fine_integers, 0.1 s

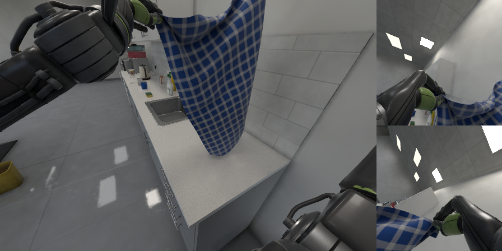R 459 -499 727, 90 -29 -33, 42 31 86, 0, tips 18 41 124, 21 51 126, 6 48 126, -13 47 122, -27 49 109. L 483 -164 580, 49 -86 -13, -63 -24 -74, 0, tips 14 -41 124, 22 -50 126, 5 -47 125, -12 -47 122, -28 -49 110. Head -28 33. Camera 101 -45 525, 74 -39 -55, -47 -88 0
45942,-49903,72653,12908,14628,5537,0,1757,4125,12424,2131,5147,12601,588,4811,12613,-1263,4655,12205,-2718,4893,10902,48286,-16355,57960,13100,-18426,19741,0,1373,-4125,12396,2152,-5013,12562,464,-4740,12539,-1244,-4672,12191,-2756,-4863,10966,-4884,5772

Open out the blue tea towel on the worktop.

46567,-53035,70019,14620,13812,5921,0,2049,7726,10412,1864,2770,11476,485,3663,11948,-1261,4729,12203,-2751,4926,10925,48190,-16779,60275,13574,-19993,19803,0,2036,-7781,10323,1812,-2770,11377,499,-3667,11956,-1243,-4741,12189,-2747,-4859,10966,-4883,5791
